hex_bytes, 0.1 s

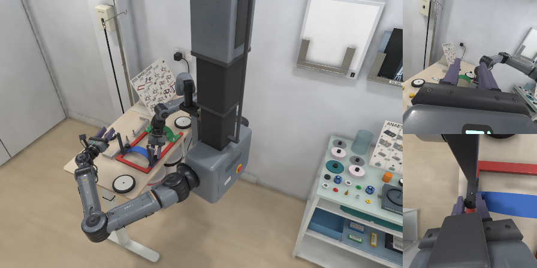R -286 1289 1274, -12 87 -48, -97 0 23, 29. L -483 987 1159, 34 -13 93, 92 -16 -36, 43. Base. Camera 2228, 0 66 75, 100 1 0

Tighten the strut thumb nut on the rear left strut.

8058018036DE7F99F2C3E80080080080080080089C800800800
